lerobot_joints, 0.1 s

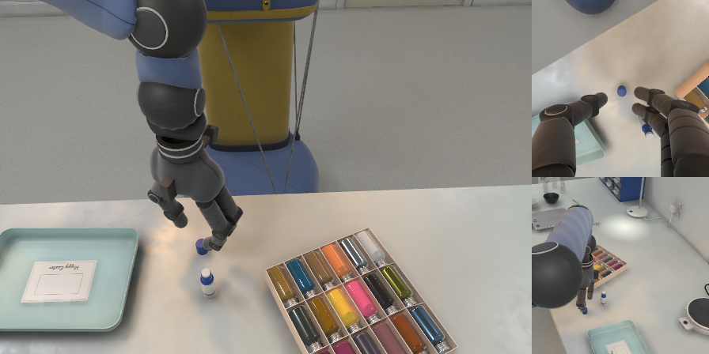R joints 108 26 -114 102 -72 12 104, 767 -93 70, 0 0 -100, 50 86 0, 42, tips 0 -33 176, 15 32 177, -15 31 178. Torso joints 605. Camera 1191 -4 666, -66 4 -75, 5 100 0
{"j1.pos": 107.7, "j2.pos": 26.4, "j3.pos": -113.8, "j4.pos": 101.8, "j5.pos": -71.6, "j6.pos": 12.0, "j7.pos": 104.2, "grip.pos": 28, "thumb_x.pos": 0.0, "thumb_y.pos": -33.0, "thumb_z.pos": 176.2, "index_x.pos": 15.2, "index_y.pos": 31.8, "index_z.pos": 177.4, "middle_x.pos": -15.2, "middle_y.pos": 31.3, "middle_z.pos": 177.9, "t1.pos": 604.7}

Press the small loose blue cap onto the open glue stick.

{"j1.pos": 106.3, "j2.pos": 26.4, "j3.pos": -114.1, "j4.pos": 101.7, "j5.pos": -70.9, "j6.pos": 10.7, "j7.pos": 104.2, "grip.pos": 23, "thumb_x.pos": 0.0, "thumb_y.pos": -29.0, "thumb_z.pos": 176.2, "index_x.pos": 15.2, "index_y.pos": 27.8, "index_z.pos": 177.4, "middle_x.pos": -15.2, "middle_y.pos": 27.3, "middle_z.pos": 177.9, "t1.pos": 604.6}
